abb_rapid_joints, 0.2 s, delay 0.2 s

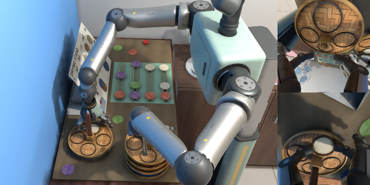R joints 88 15 -115 76 -61 6 -42, 568 -76 53, -2 6 -100, -96 -26 0, 48, tips 0 -35 130, 23 82 143, 0 31 131, -23 82 143. L joints 95 53 -107 128 -55 16 -27, 346 104 186, -26 -45 -86, 95 -26 -15, 49, tips 0 35 130, 23 -103 129, 0 -32 132, -23 -103 129. Torso joints 847. Camera 559 983 1332, -13 -69 -71, -99 16 2
T_ROB_R: MoveAbsJ [87.7,15.1,-115.3,76.4,-61.5,6.3,-42.4], vmax, fine, tool0;
T_ROB_R: g_MoveTo 48.3;
T_ROB_R: Set_thumb [0.0,-34.6,130.1];
T_ROB_R: Set_index [23.0,82.5,142.6];
T_ROB_R: Set_middle [0.0,31.4,130.8];
T_ROB_R: Set_ring [-23.0,82.5,142.7];
T_ROB_L: MoveAbsJ [94.9,52.9,-107.5,128.3,-55.5,16.0,-26.6], vmax, fine, tool0;
T_ROB_L: g_MoveTo 49.4;
T_ROB_L: Set_thumb [0.0,34.7,130.5];
T_ROB_L: Set_index [23.0,-102.7,128.9];
T_ROB_L: Set_middle [0.0,-32.4,131.9];
T_ROB_L: Set_ring [-23.0,-102.5,129.3];
Set_torso [846.9];

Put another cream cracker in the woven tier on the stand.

T_ROB_R: MoveAbsJ [89.5,17.0,-113.9,82.0,-63.8,5.6,-39.5], vmax, fine, tool0;
T_ROB_R: g_MoveTo 56.5;
T_ROB_R: Set_thumb [0.0,-37.6,135.1];
T_ROB_R: Set_index [23.0,101.1,130.3];
T_ROB_R: Set_middle [0.0,36.4,136.8];
T_ROB_R: Set_ring [-23.0,100.2,131.6];
T_ROB_L: MoveAbsJ [94.9,52.9,-107.5,128.4,-55.5,16.0,-26.6], vmax, fine, tool0;
T_ROB_L: g_MoveTo 49.9;
T_ROB_L: Set_thumb [0.0,35.0,130.5];
T_ROB_L: Set_index [23.0,-103.1,128.8];
T_ROB_L: Set_middle [0.0,-32.7,132.0];
T_ROB_L: Set_ring [-23.0,-102.9,129.1];
